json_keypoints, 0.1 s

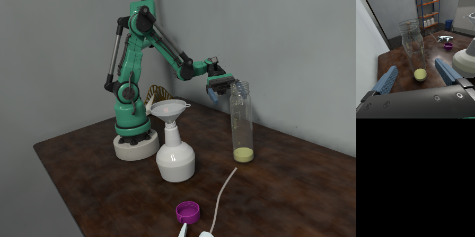R 308 5 161, 36 -87 -34, -92 -38 -1, 76. Camera 357 -845 463, -22 90 -38, 97 19 -13
{"arm": {"points": [265.0, 109.8, 201.3, 352.7, 23.7, 161.2, 263.9, -12.8, 160.4]}}

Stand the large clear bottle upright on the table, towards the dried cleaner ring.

{"done": true}
